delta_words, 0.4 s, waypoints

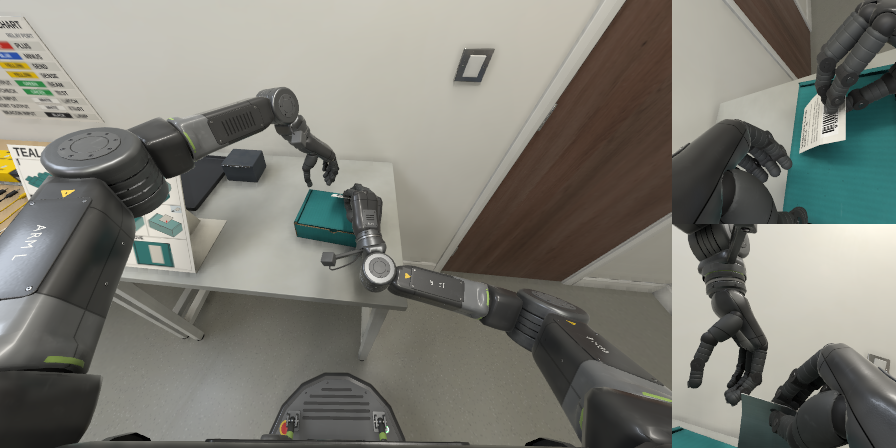R 30 396 448, -29 40 87, 15 -88 45, 0, tips 15 40 123, 20 51 125, 4 52 123, -12 50 121, -27 50 109. L -48 395 515, -13 99 -5, -92 -14 -38, 40, tips 15 -20 124, 21 -74 125, 4 -74 125, -12 -75 122, -27 -77 110. Base. Camera 1383, 0 75 67, 100 0 0

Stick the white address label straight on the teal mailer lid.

R left 1 down 5 near 3t502506498i500494498m500497498r500500500l500501500 L open 1t500500500i500500500m500501499r500500500l500500500 B500500500
